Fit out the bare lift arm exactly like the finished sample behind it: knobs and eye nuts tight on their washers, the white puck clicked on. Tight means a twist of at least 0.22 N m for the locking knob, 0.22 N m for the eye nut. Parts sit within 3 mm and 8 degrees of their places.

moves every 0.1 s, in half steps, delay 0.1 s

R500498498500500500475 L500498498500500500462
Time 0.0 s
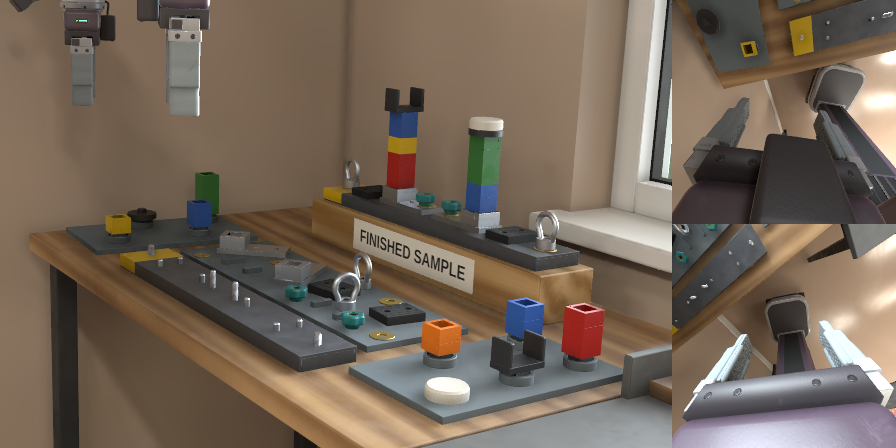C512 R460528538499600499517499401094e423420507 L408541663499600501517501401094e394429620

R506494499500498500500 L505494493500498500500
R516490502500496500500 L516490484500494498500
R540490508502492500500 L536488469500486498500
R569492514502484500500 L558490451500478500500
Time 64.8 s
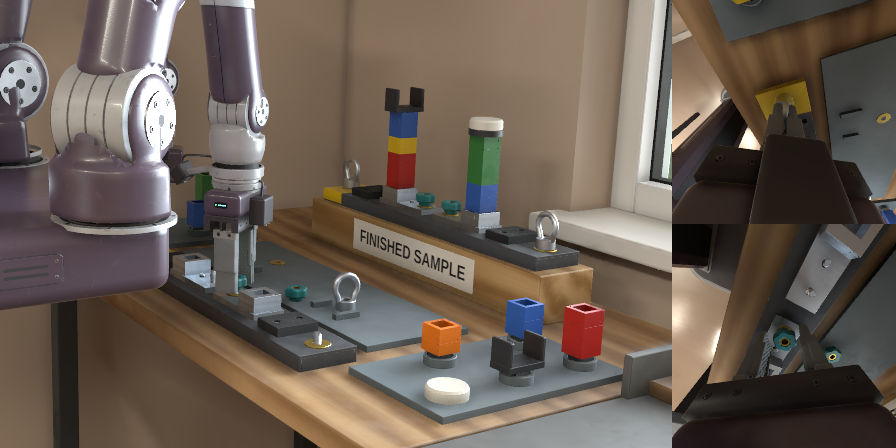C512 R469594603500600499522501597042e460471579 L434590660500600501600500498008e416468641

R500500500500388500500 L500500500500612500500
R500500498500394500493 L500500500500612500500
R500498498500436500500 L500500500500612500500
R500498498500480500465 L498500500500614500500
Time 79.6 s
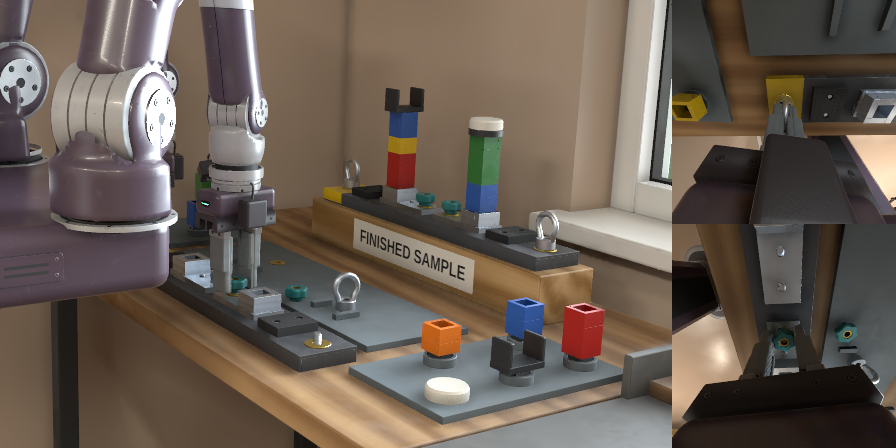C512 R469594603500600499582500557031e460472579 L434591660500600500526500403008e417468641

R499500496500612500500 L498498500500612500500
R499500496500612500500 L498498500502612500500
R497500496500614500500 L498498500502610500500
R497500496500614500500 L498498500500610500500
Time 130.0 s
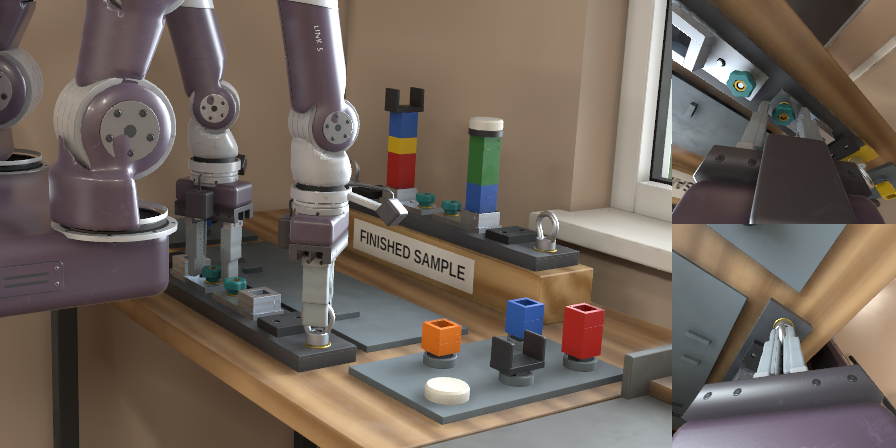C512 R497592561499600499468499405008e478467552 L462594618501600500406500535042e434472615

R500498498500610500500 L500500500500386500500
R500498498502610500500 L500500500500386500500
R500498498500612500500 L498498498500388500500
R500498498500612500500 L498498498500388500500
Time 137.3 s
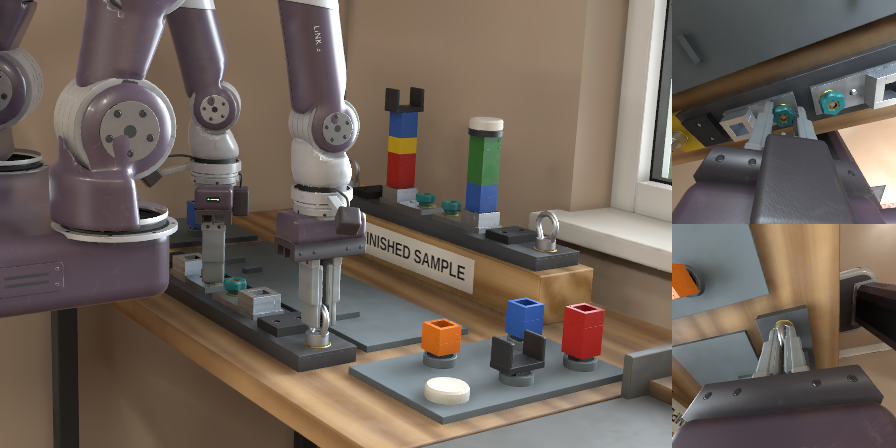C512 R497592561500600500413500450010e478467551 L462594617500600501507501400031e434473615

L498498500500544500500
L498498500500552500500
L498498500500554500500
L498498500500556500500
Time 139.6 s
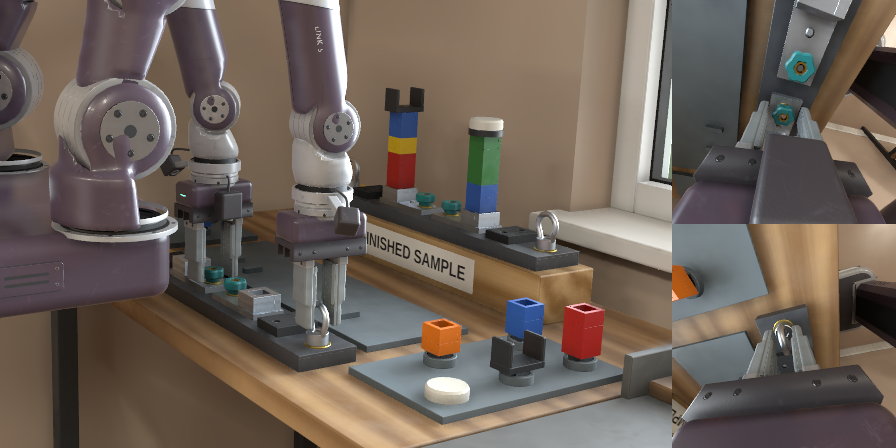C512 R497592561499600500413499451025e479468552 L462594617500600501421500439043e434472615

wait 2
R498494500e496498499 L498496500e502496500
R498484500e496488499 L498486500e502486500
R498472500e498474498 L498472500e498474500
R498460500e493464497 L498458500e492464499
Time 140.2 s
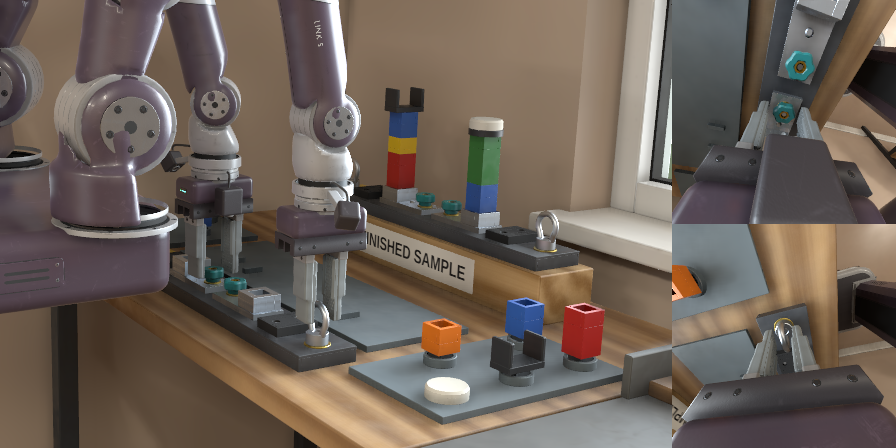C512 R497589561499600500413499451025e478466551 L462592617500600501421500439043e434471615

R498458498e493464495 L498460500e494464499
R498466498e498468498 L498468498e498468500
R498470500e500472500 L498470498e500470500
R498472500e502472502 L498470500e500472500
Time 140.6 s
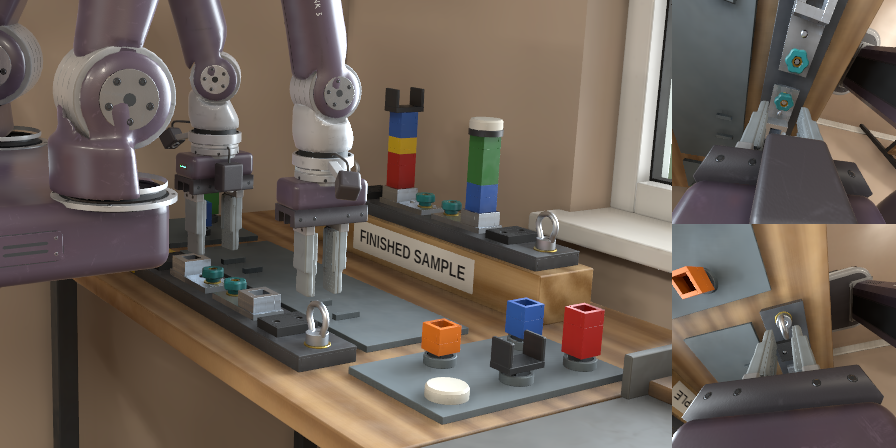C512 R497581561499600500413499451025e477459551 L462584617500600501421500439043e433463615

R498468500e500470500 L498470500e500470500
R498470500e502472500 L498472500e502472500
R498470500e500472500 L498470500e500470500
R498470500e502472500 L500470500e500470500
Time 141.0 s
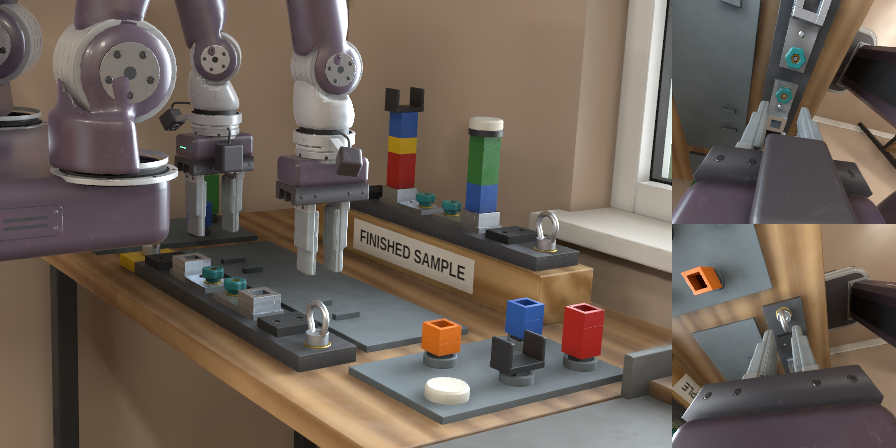C512 R497575561499600500413499451025e477452551 L462577617500600501421500439043e433457615

R498470498e502472500 L498470500e500470500
R498470498e502472500 L498470498e500470500
R498468500e500470500 L498468498e500470500
R498468500e500470500 L498468500e500470500
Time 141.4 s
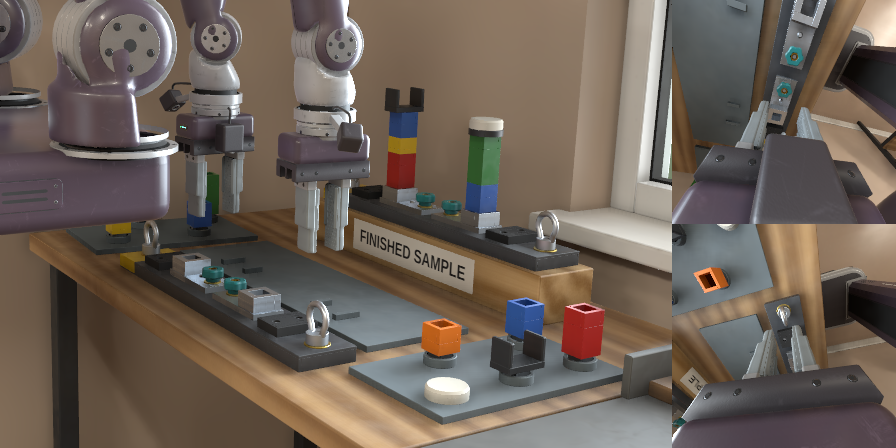C512 R497568561499600500413499451025e477446551 L462571617500600501421500439043e433450615

R498470500e502472500 L498470500e500470500
R498470500e502472500 L498470500e500472500
R498476500e505476503 L498476500e506474501
R498488498e511486505 Le512484502
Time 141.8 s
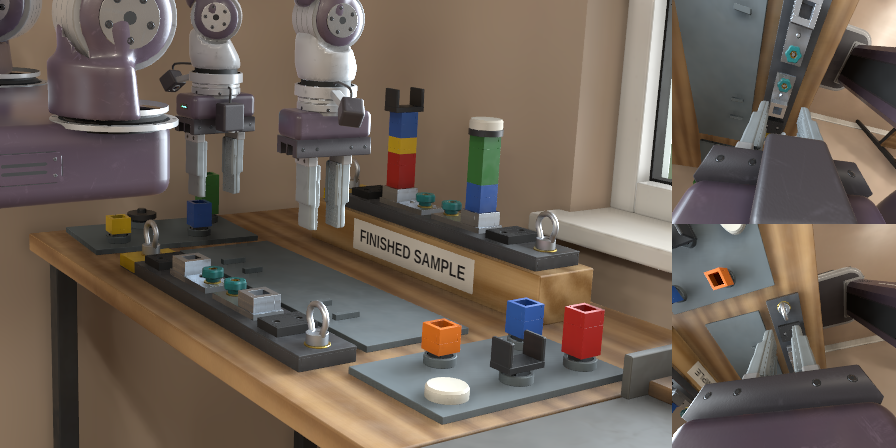C512 R497562561499600500413499451025e477439551 L462564617500600501421500439043e433444615

Re509496505
hold
R498498500
hold
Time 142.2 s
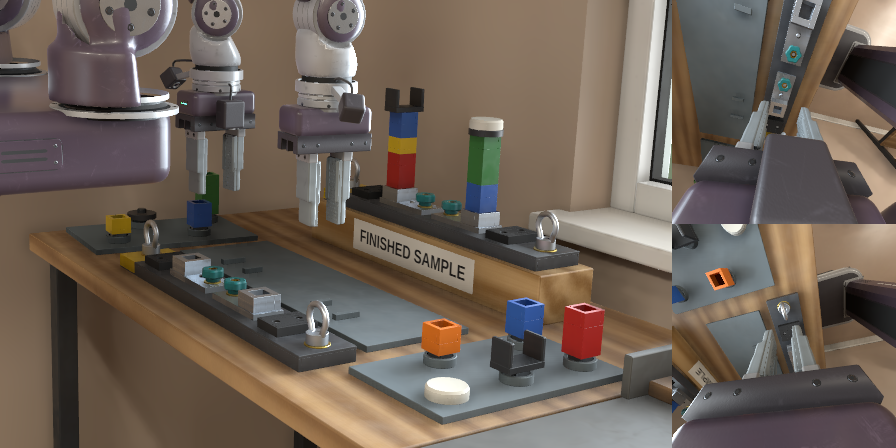C512 R497561561499600500413499451025e479437552 L462564617500600501421500439043e435442615

L498496500500498498505
L495492511500494498500
L494490527500488498500
L489490552500476500500
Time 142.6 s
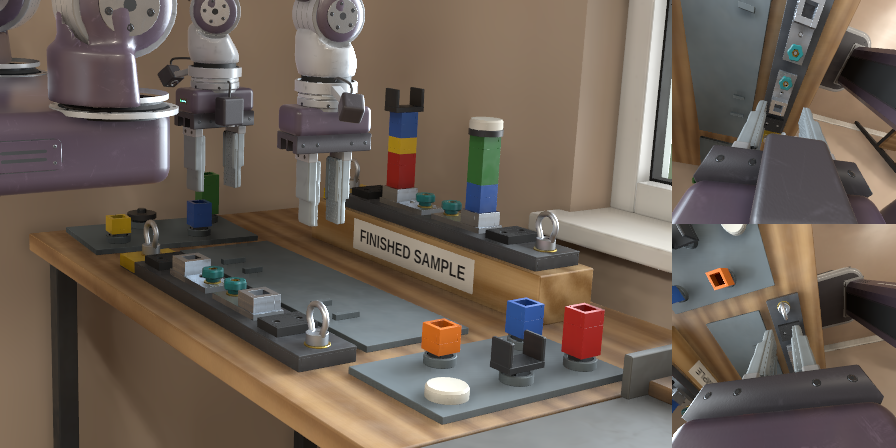C512 R497561561499600500413499451025e478437552 L461563619501600500423501436048e434441616

L485492575500466500500
L483494591500460500500
L480496600502456500500
L480498602502454500500
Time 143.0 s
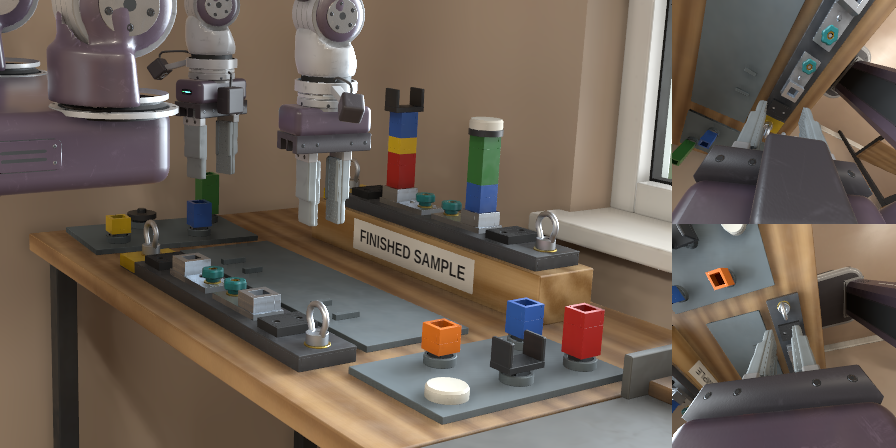C512 R497561561499600500413499451025e478437552 L458562637501600499442500418048e431440626

L480498602502452502500
L480498602502452502500
L480500602502454502500
L480498602502454502500
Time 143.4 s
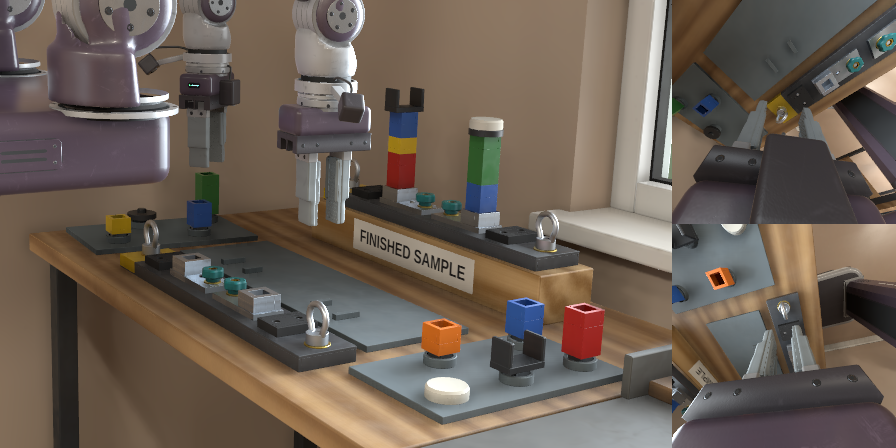C512 R497561561499600500413499451025e478437552 L454562659501600499475500403048e428442639

L480498602502454500500
L480498602502454500500
L478500602502454502500
L480508600502454502500
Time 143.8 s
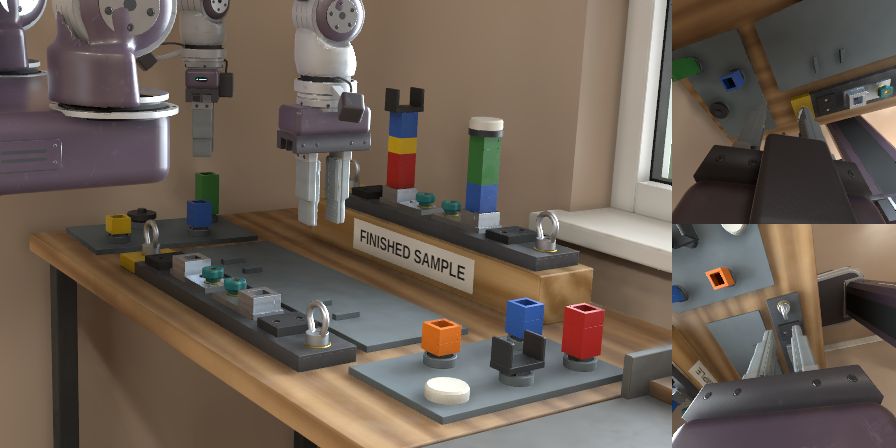C512 R497561561499600500413499451025e478437552 L450562682501600499510499401048e425446651

L482520598502454502500
L484542587504460501500
L488562570504468499500
L490568546502478500500
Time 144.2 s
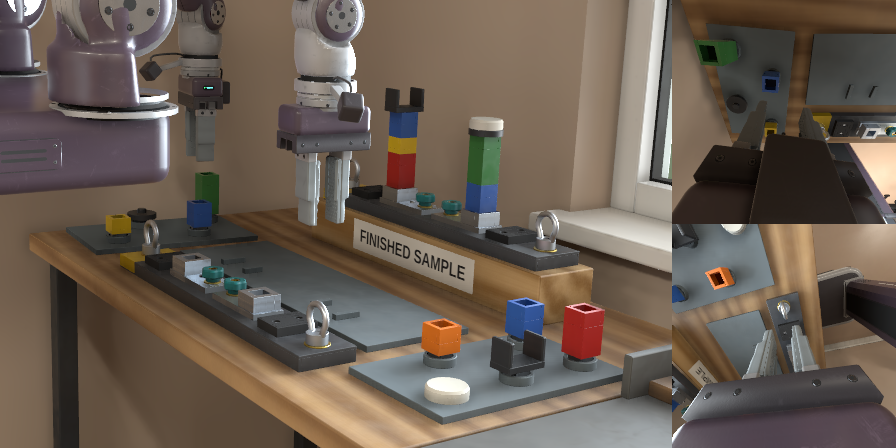C512 R497561561499600500413499451025e478437552 L447569702500600500541500409048e423455664

L493564523502488500500
L497548508
L500530500
L500514498
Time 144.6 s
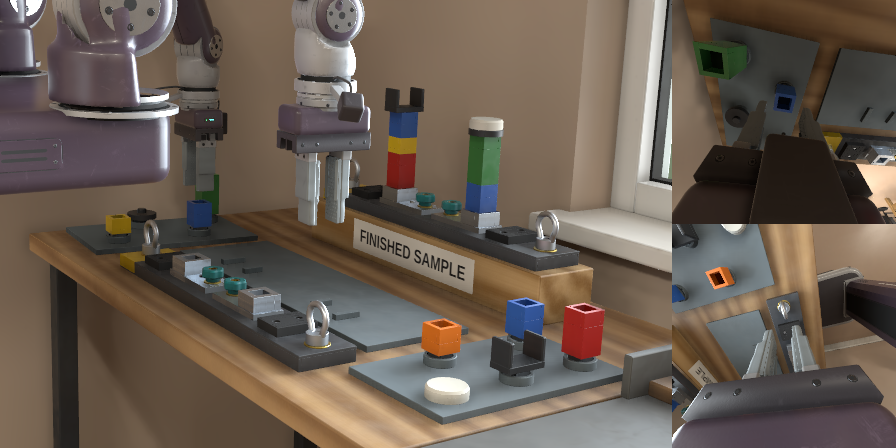C512 R497561561499600500413499451025e478437552 L446581707500600500548500412048e424467671

hold
hold
L500498498
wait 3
L501498496
hold
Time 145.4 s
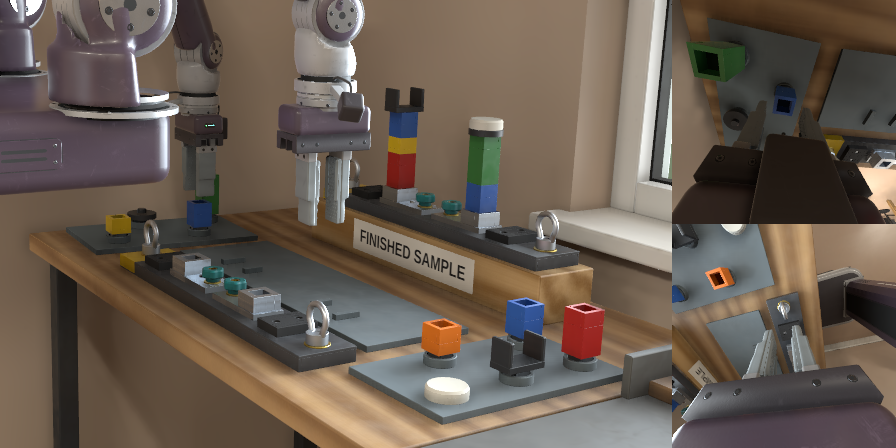C512 R497561561499600500413499451025e478437552 L446583707500600501548500412048e425468672

hold
hold
L500504500
L500512500
L500518500
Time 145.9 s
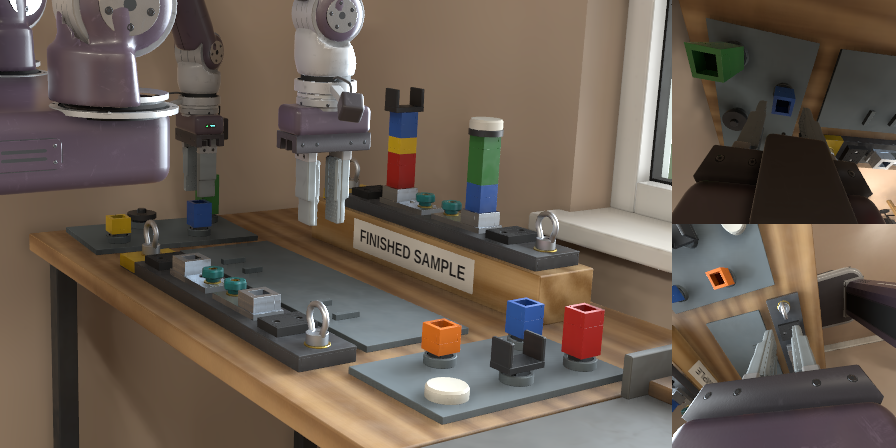C512 R497561561499600500413499451025e478437552 L446583707500600501548500412048e425469672

L500524498
L498526498
L498526498
L500516498
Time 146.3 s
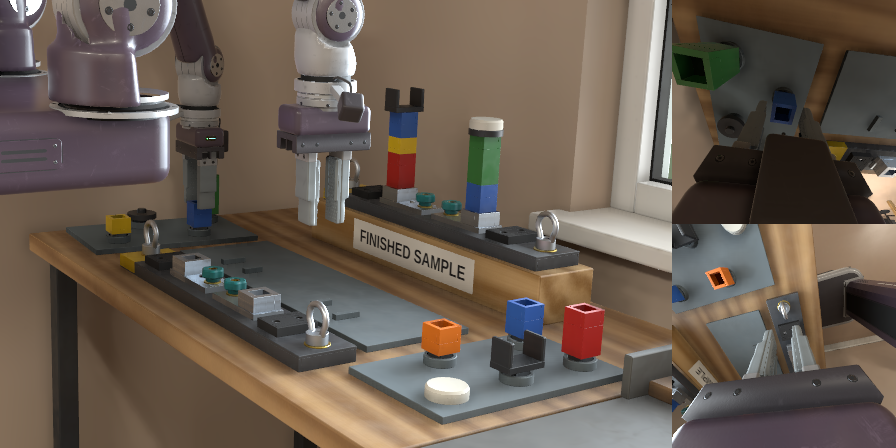C512 R497561561499600500413499451025e478437552 L446589707500600500548500412048e426473673

L500506498500500500460
L500500498500500500460
L498498498502500500466
hold
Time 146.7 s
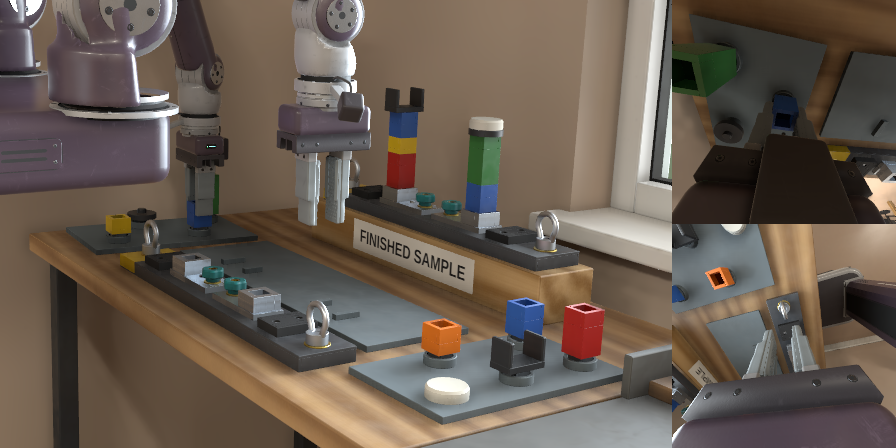C512 R497561561499600500413499451025e478437552 L446591707500600500548500412031e426475674

L500498498
hold
L500496498
L500482498
L500466498
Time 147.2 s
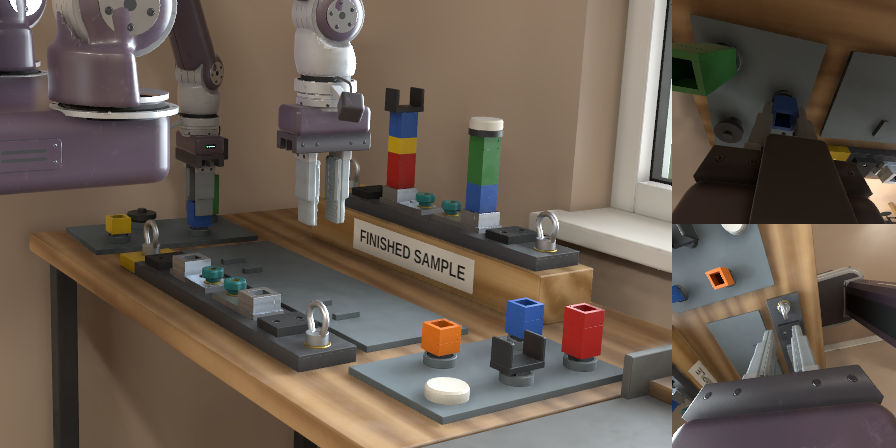C512 R497561561499600500413499451025e478437552 L446591707500600501548501412032e427475674

L498456498
L498454498
L500470498
L500488498
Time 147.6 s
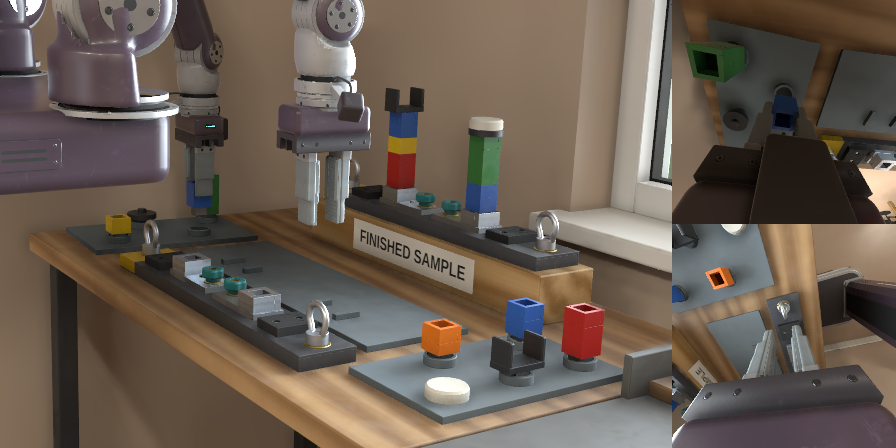C512 R497561561499600500413499451025e478437552 L446582707501600501548501412032e425468672

hold
hold
R512494498500492500524 L503488490
R528490496500482500500 L505480477
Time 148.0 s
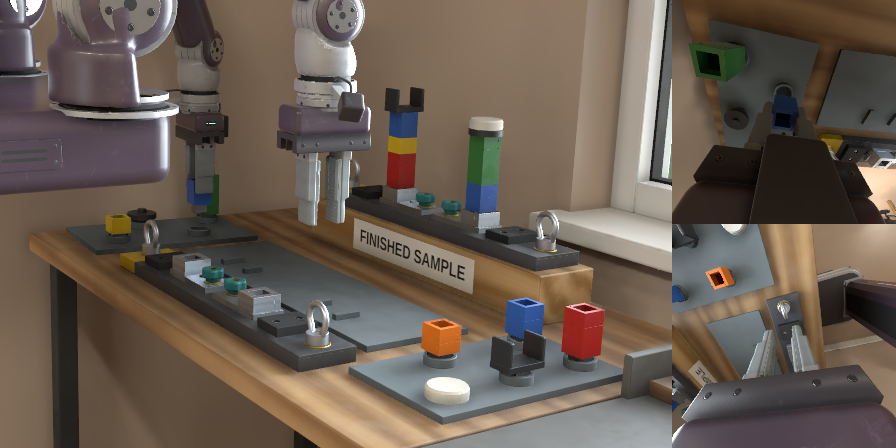C512 R497561561499600499413499451025e478437552 L446581707500600501548501412032e425468671

R552490495500468500500 L513478450
R572492494500456500500 L521480422498498500500
R586496494500446500500 L528486401
R594498493500442500500 L531492392498498500500
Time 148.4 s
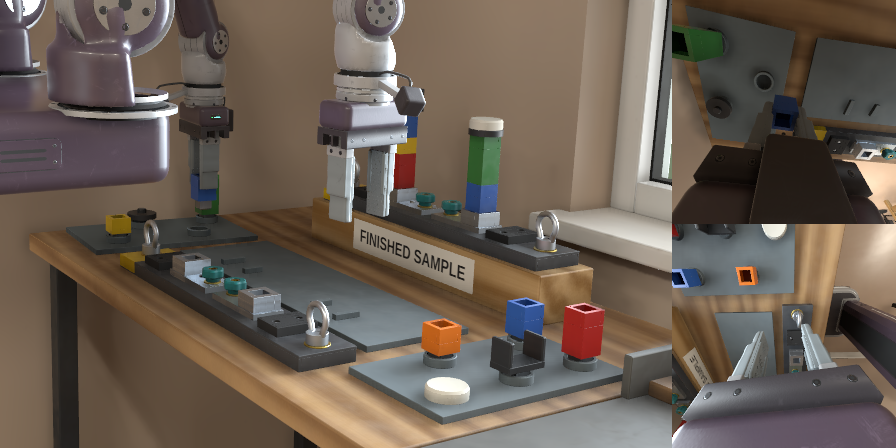C512 R510559561499600500430499429049e482438550 L450577694500600501549501413032e427462665

R598498494500440498500 L530496389
R596498494500440498500 L528498387498498500500
R594500495500440498500 L526498389
R596500494500440498500 L529498391498498500500
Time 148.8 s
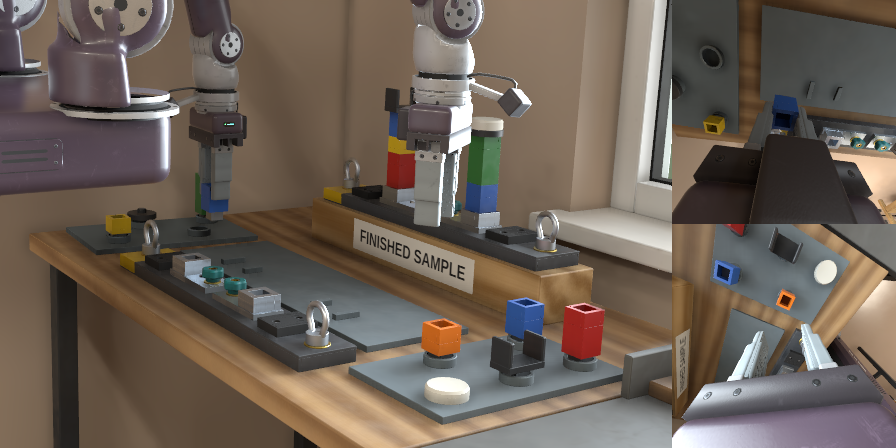C512 R532559559498600500469499405049e493444549 L457577670500600501550501413032e434456652

R596498494500440498500 L530498389
R596500494500440498500 L528498389498498498500
R596506496500440498500 L528500389498498498500
R592516497500442498500 L528498389
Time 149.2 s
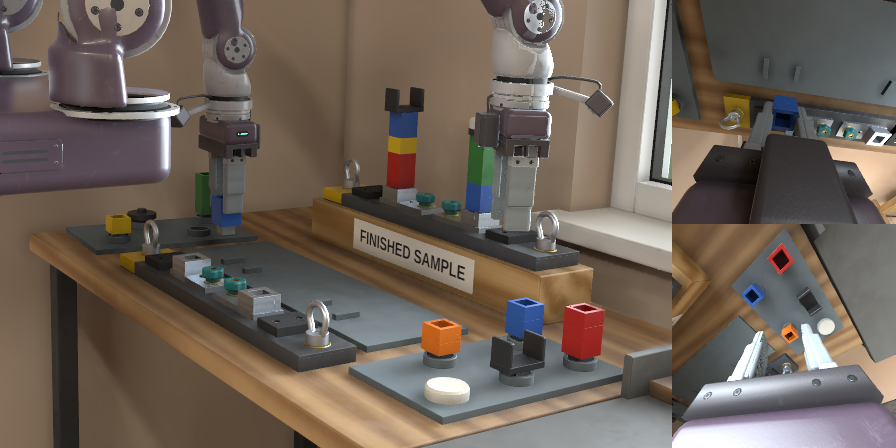C512 R553560558498600500515500401049e503453548 L464577646500600501551501414032e441454637

R584538496499446496500 L529498391498498500500
R572556496501454496500 L529500391
R550564499502468498500 L529500391496498499500
R526566500500482498500 L529498391496498499500
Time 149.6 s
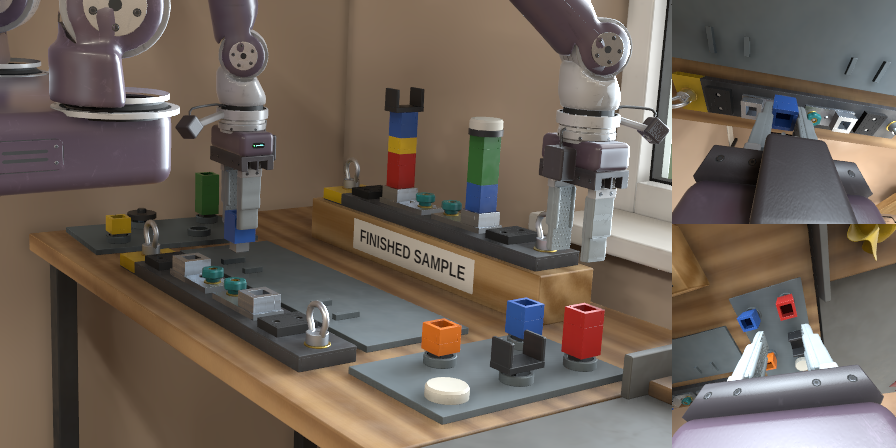C512 R571570557498600500550501414049e515469547 L471577621500600502552501415032e446454620

R510552501499492496500 L527498393
R500532502 L524500400498498500500
R496514503 L522500414
L519502433498498498500
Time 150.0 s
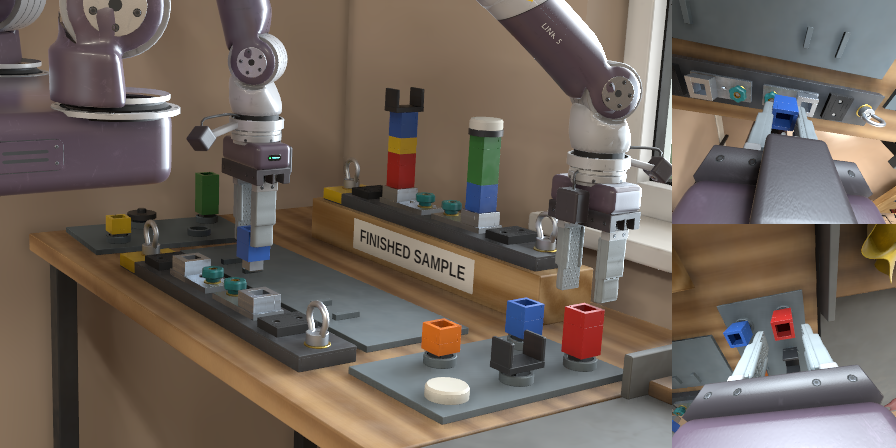C512 R573580557499600500555501417049e519480547 L477577599500600501554501416032e448456604

L512504454
L504506473
L502502488
hold
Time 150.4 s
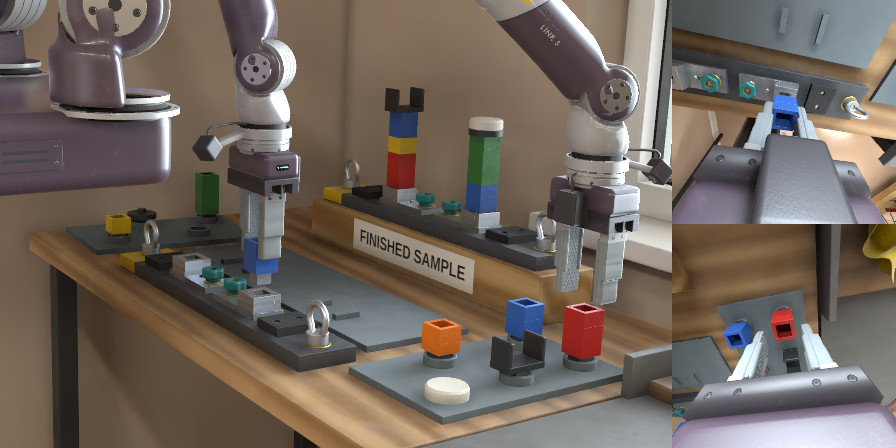C512 R573580557499600500555500417049e519481548 L479579590501600500554500416032e449458597

hold
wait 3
L496498503
hold
hold
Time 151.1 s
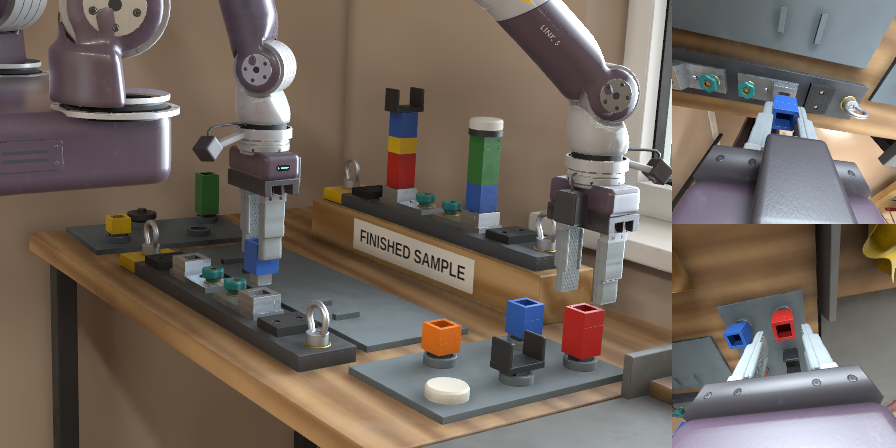C512 R573580557499600500555500417049e519481548 L479579590501600500554500416032e449458597

hold
R498504500 L496502501
R500512502 L496508501
R500518502498500500500 L496510501
R498524500 L498508500
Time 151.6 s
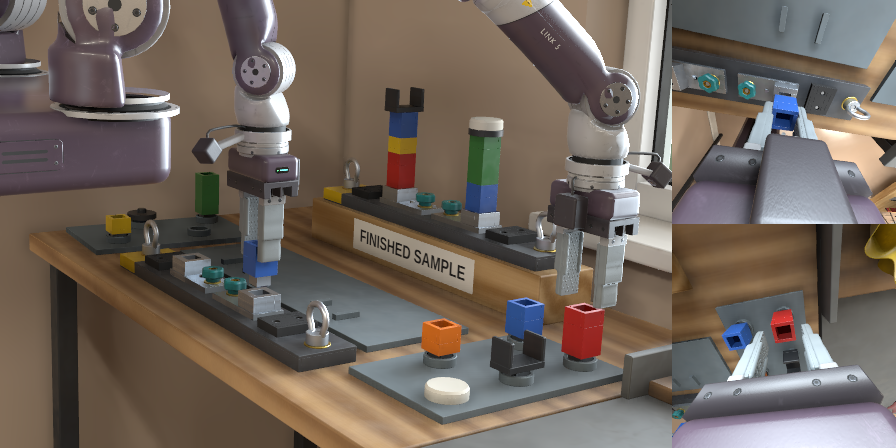C512 R574582557499600500555500417049e519482548 L479580590501600500554500416032e450459597

R498526500 L498508500
R496524501 L498508500
R496514501 L498510500
R496506499500500500460 L496510501
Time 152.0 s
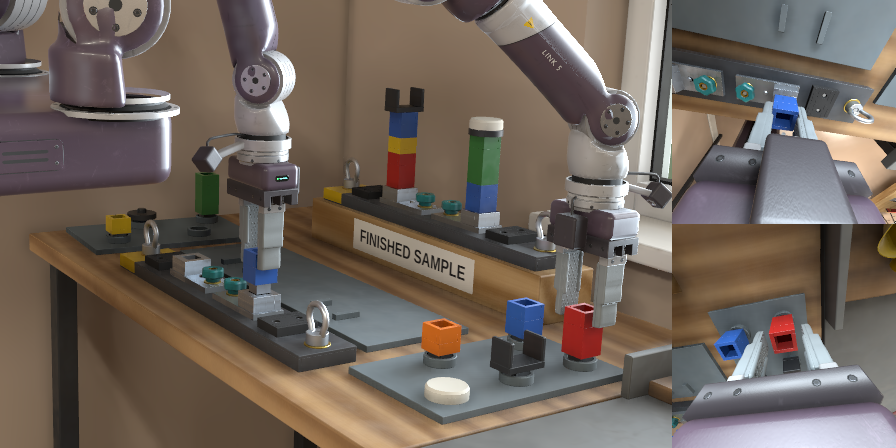C512 R574587558499600499555500417049e520487548 L479582590501600500554500416032e451461597

R498500500500500500460 L496510501
R498498500500500500460 L498512500
L498508500
L498502500500500500514
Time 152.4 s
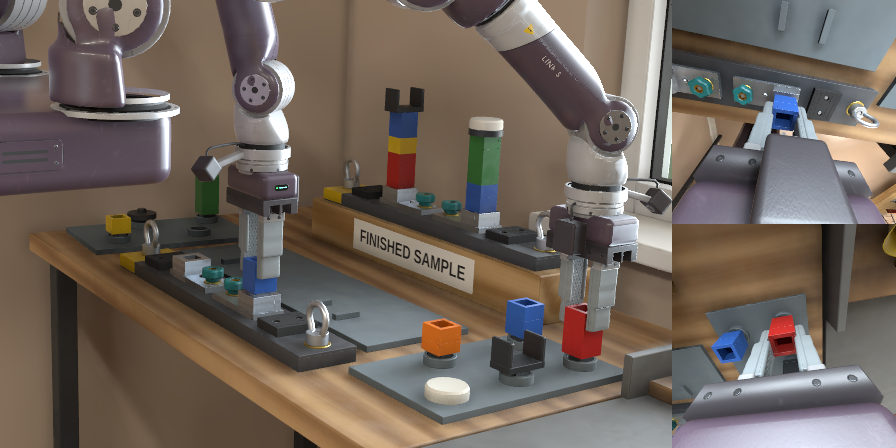C512 R574589557499600499555500417032e520488548 L479585590501600500554500416032e452463597

L498500500500498500512
R496494501
R496482501
R498466500
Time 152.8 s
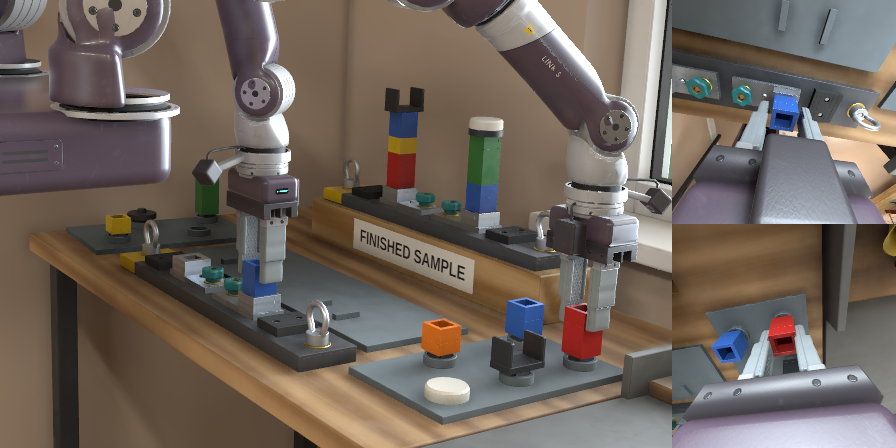C512 R573589557499600499555500417032e520488548 L479586590500600500555500417044e452464597

R498454500
R498450500
R496466501
hold
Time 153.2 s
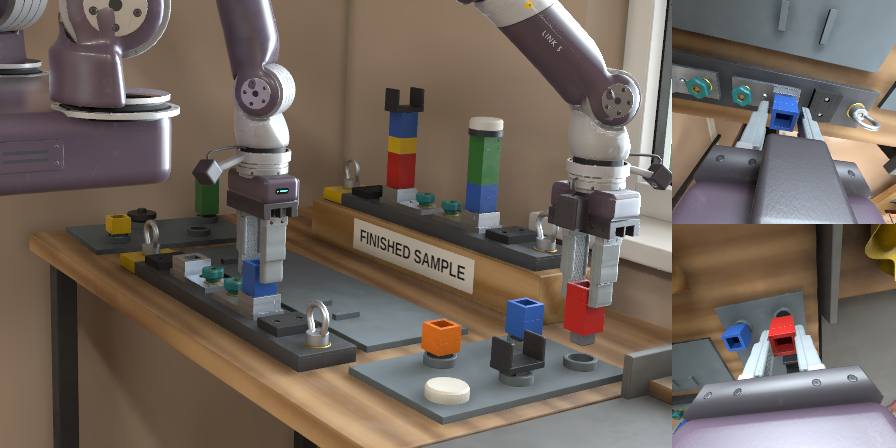C512 R574580557499600499555500417032e519481548 L479586590500600500555500417044e452464597

hold
hold
R496482503 L498486500
R489466506 L494470503
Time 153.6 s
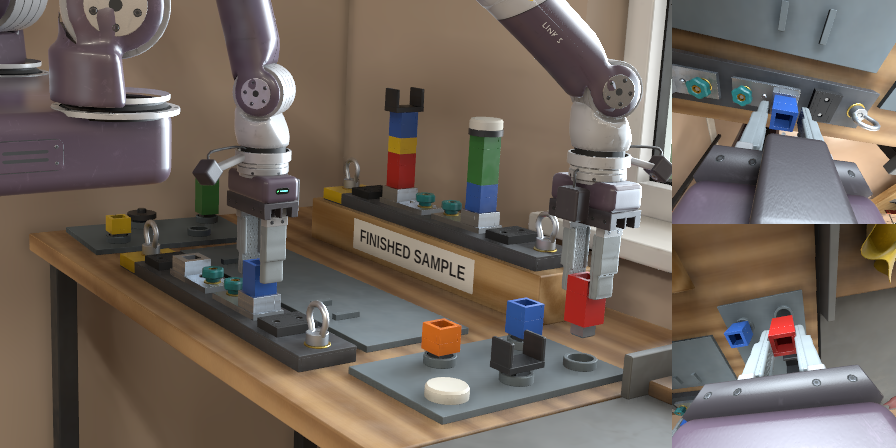C512 R574579557498600499555500417032e519481548 L479586590500600500555500417044e452464597

R464456519 L486456512
R438452535 L472450528500502500504
R418462548 L451460554
R405478556 L434476574
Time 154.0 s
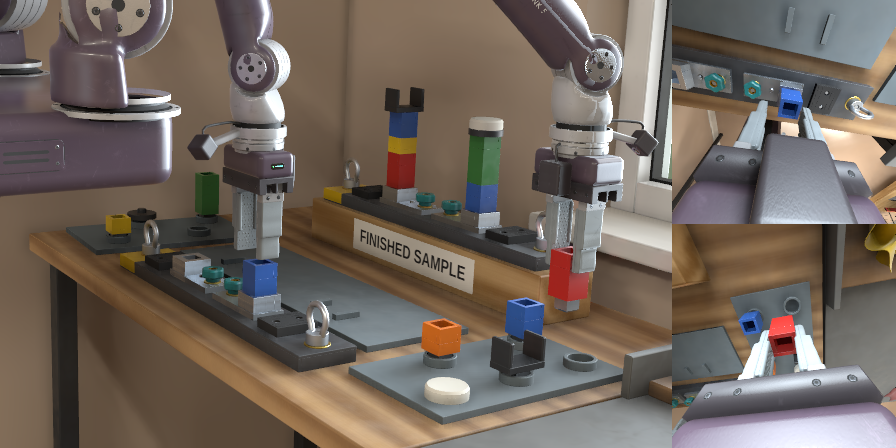C512 R567571562499600499555500417032e514470550 L477577593501600500555500416048e448456599

R399488559502500502500 L427488583500502502500
R399494559 L426496587
R399498557 L426498587502502500500
R399498559 L426500589
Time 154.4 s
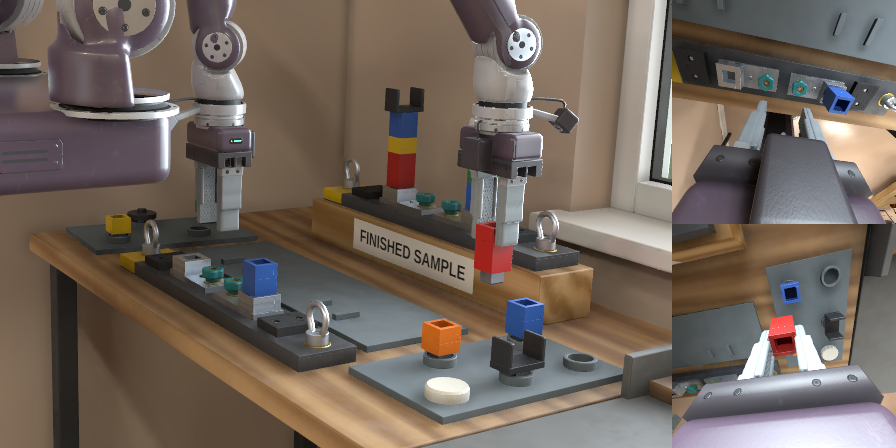C512 R546568574500600500555500417032e503458558 L462574610501600499554499416048e442449611

R397496559e477486522 L428500591502502502500e464496570
R397496559e451478541 L433500593
R398498561500502500500e471488524 L433500595500502502500e446502570
R397498559 L437498596500502500500
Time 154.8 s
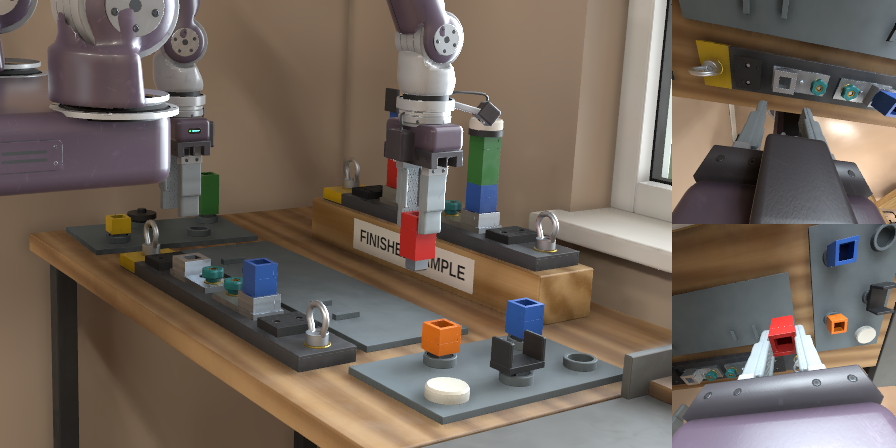C512 R524568587500600499555500417032e493452566 L447574631501600500552500415048e435448627

R397496559 L439498598502502500500
R397498559 L440500600502502502500
R399500559 L444500601502502502500
R401498559 L446498603502502502500
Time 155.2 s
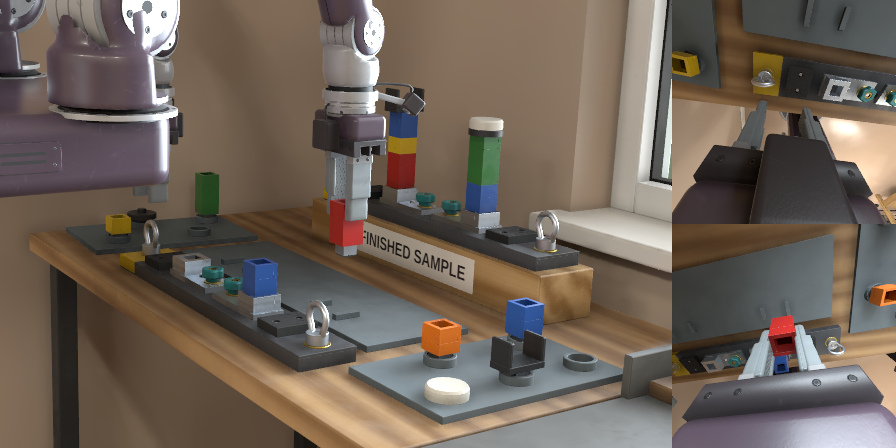C512 R502568600500600499554499416032e480449576 L434574652501600500551499414048e423448643

R399498557 L448500602502502502500
R397498557 L448502602502502502500
R399498557 L452514600502502502500
R401500557 L458528589502502502500
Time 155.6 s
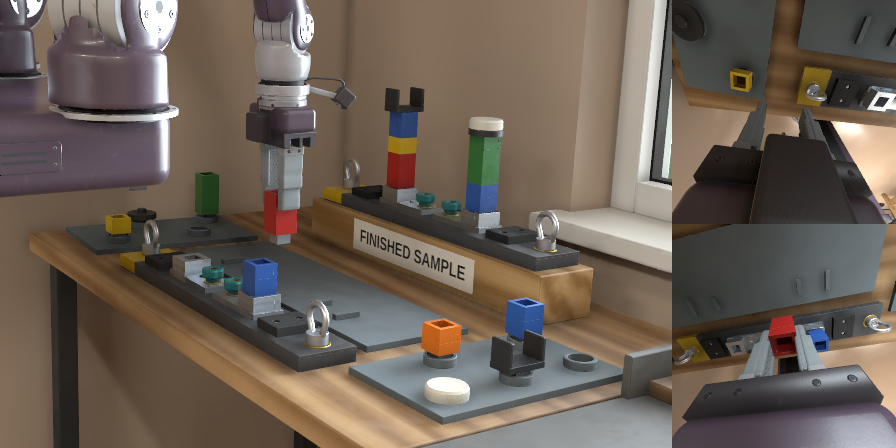C512 R481568613501600499554499416032e467448584 L423574675501600499549499413048e412450656

R403504556 L471540565
R408510552 L481546539
R425518541 L491540520
R446526530 L497526507
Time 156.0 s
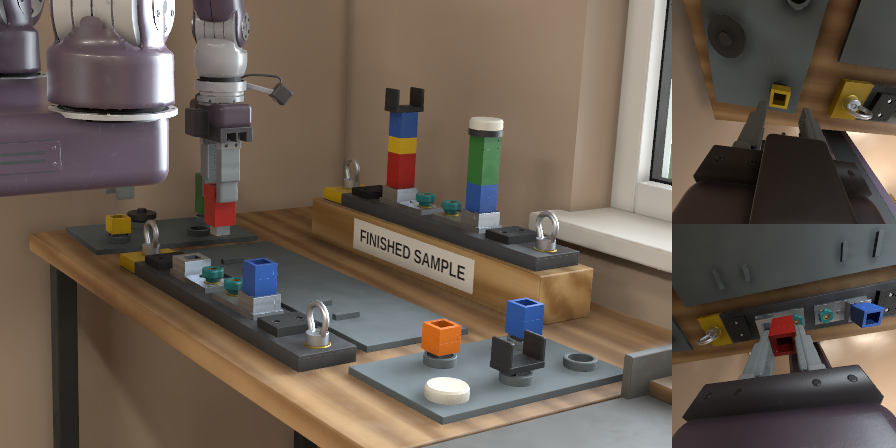C512 R460569626501600498554498416032e453451591 L416583690500600499548499413048e408459667

R468526517 L498512500
R485520508 L500504498502502500500
R494512501
hold
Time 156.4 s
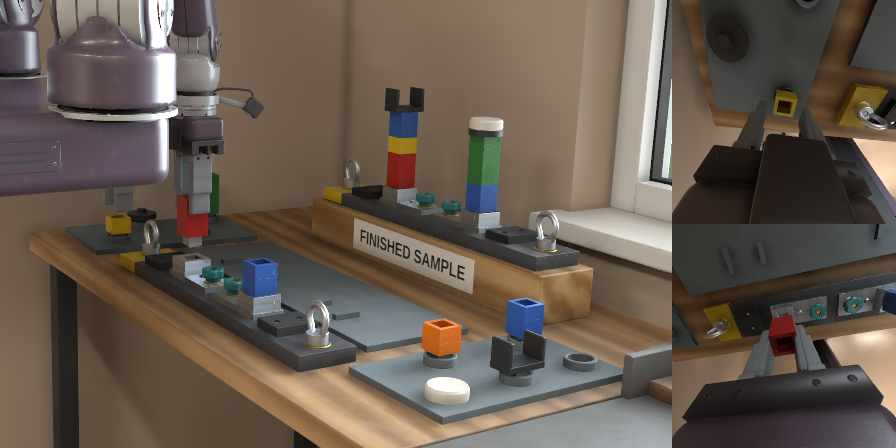C512 R452575630500600499554499416032e449457596 L415587691500600500548500412048e409463669

hold
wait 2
L499496496
hold
R502496498 L501498496
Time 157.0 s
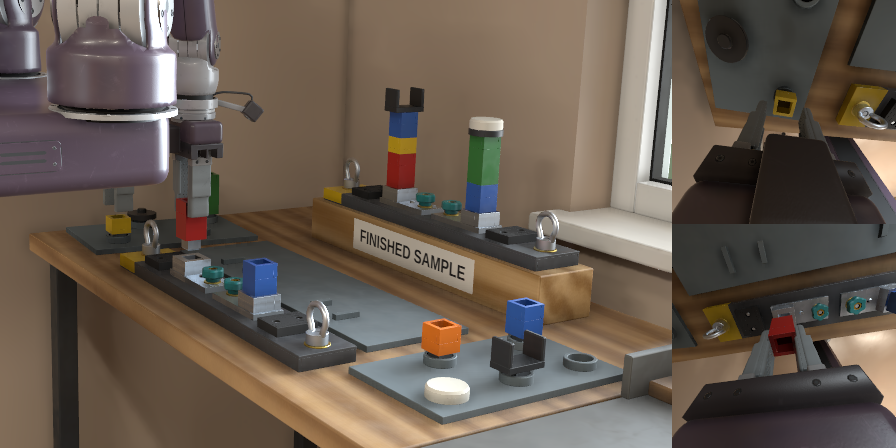C512 R452576630500600499554499416032e449457596 L415587691500600500548500412048e409463669

L501498496
hold
hold
R497502496 L498504498
R497508496 L498512498
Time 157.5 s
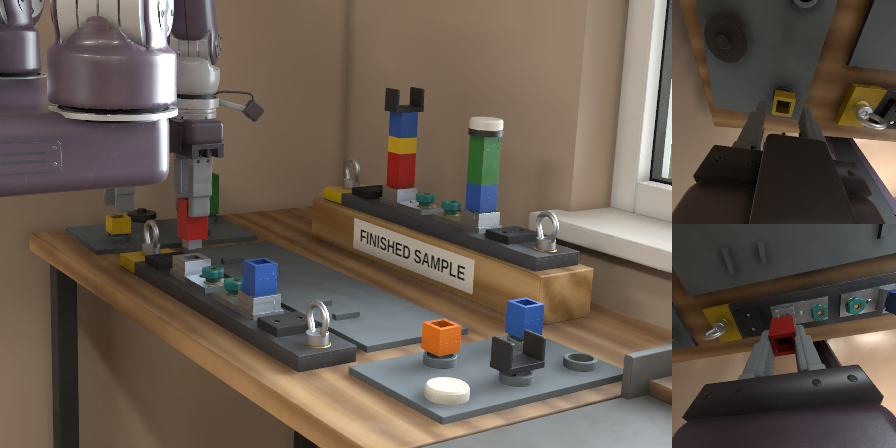C512 R452576631500600499554499416032e449457596 L416587690500600500548500412048e409463669

R497510496500498500500 L500520498
R499508496 L500524498
R500508498 L500524498
R500508498 L500524498
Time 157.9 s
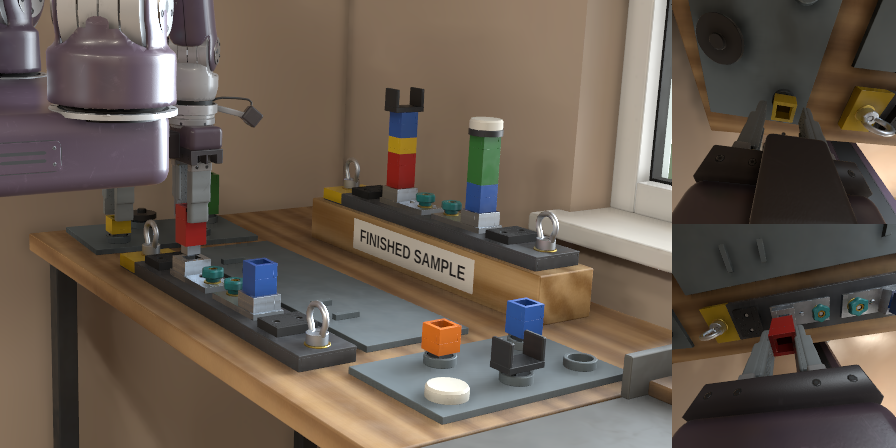C512 R452578630500600499555499417032e449459597 L416591690500600500548500412048e409467671

R499510496 L500516498
R499510496 L499506496502500500460
R500512498 L500500498502500500460
R500510498 L500498498500500500469
